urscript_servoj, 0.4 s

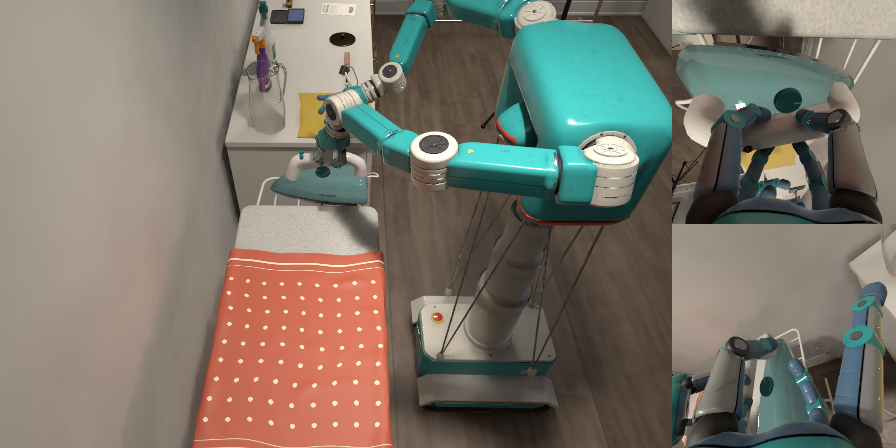R joints 69 63 -91 112 -6 -44 -74, 580 -217 1026, 88 28 -39, -39 -7 -92, 22, tips 0 -19 123, 92 0 112, 0 16 122, -93 0 112. L joints 86 6 -74 46 -96 65 103, 567 -82 995, 19 -26 -94, 69 72 -6, 36, tips 0 26 123, 27 0 123, 0 -23 123, -23 0 123. Torso joints 534. Camera 518 1000 1944, 2 -66 -75, -100 -2 -1
servoj([1.2022, 1.1042, -1.5928, 1.9562, -0.0976, -0.7634, -1.2867]) # right
rq_move(211) # right
set_thumb([0.000, -0.019, 0.123]) # right
set_index([0.092, 0.000, 0.112]) # right
set_middle([0.000, 0.016, 0.122]) # right
set_ring([-0.093, 0.000, 0.112]) # right
servoj([1.4986, 0.1015, -1.2977, 0.8061, -1.6765, 1.1398, 1.7996]) # left
rq_move(183) # left
set_thumb([0.000, 0.026, 0.123]) # left
set_index([0.027, 0.000, 0.123]) # left
set_middle([0.000, -0.023, 0.123]) # left
set_ring([-0.023, 0.000, 0.123]) # left
set_torso([0.534])

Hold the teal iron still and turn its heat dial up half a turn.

servoj([1.2007, 1.1044, -1.5923, 1.9509, -0.0996, -0.7581, -1.2854]) # right
rq_move(202) # right
set_thumb([0.000, -0.021, 0.123]) # right
set_index([0.097, 0.000, 0.109]) # right
set_middle([0.000, 0.019, 0.123]) # right
set_ring([-0.097, 0.000, 0.107]) # right
servoj([1.4999, 0.0962, -1.2945, 0.7944, -1.6691, 1.1456, 1.7914]) # left
rq_move(212) # left
set_thumb([0.000, -0.004, 0.105]) # left
set_index([-0.014, 0.000, 0.094]) # left
set_middle([0.000, 0.016, 0.093]) # left
set_ring([0.017, 0.000, 0.093]) # left
